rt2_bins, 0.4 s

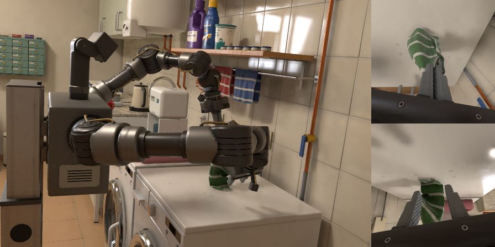R 594 -144 951, 11 70 -70, -98 -2 -17, 40. L 621 88 1097, 23 -17 -96, 97 2 23, 3. Base. Camera -50 -1242 1375, 36 92 -18, 93 -35 8

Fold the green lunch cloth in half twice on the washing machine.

0 128 132 129 125 125 134 162 118 126 119 128 128 128 241 128 128 128
